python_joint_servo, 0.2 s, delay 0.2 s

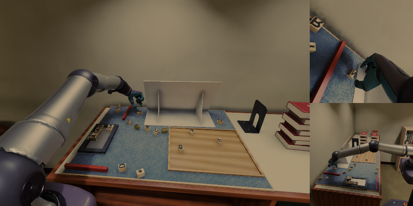R joints -5 81 -11 27 -31 47 32, 827 -66 65, -12 -39 -91, 96 -29 0, 27, tips 15 18 124, 15 76 126, 6 43 74, -10 40 66, -21 39 59. Torso joints 722. Base. Camera -75 -257 544, 89 8 -44, 9 -100 -1
arm.servo_j([-0.096, 1.421, -0.192, 0.472, -0.534, 0.825, 0.553])
arm.gripper.move(0.027)
arm.move_thumb(0.015, 0.018, 0.124)
arm.move_index(0.015, 0.076, 0.126)
arm.move_middle(0.006, 0.043, 0.074)
arm.move_ring(-0.010, 0.040, 0.066)
arm.move_little(-0.021, 0.039, 0.059)
torso.move(0.722)
base.move(0.000, 0.000, 0.000)

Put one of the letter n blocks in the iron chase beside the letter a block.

arm.servo_j([-0.093, 1.421, -0.192, 0.472, -0.534, 0.823, 0.551])
arm.move_thumb(0.015, 0.017, 0.125)
arm.move_index(0.015, 0.077, 0.126)
arm.move_ring(-0.010, 0.040, 0.065)
